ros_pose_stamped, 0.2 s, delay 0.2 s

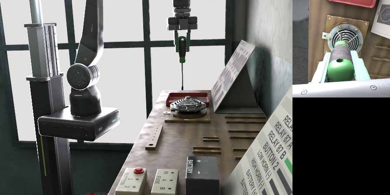R 534 -16 264, 0 0 -100, 89 45 0, 31. Base. Camera 893 -1253 378, -38 90 -23, 92 38 -4
pose: {position: {x: 0.5340, y: -0.0160, z: 0.2639}, orientation: {x: -0.525, y: -0.851, z: 0.000, w: 0.001}}
gripper: {position: 0.0314}
base: {forward: 0.0000, left: 0.0000, turn_left: 0.000}

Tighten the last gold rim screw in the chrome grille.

pose: {position: {x: 0.5203, y: -0.0048, z: 0.2414}, orientation: {x: -0.122, y: -0.993, z: 0.001, w: 0.001}}
gripper: {position: 0.0215}
base: {forward: 0.0001, left: -0.0001, turn_left: 0.000}
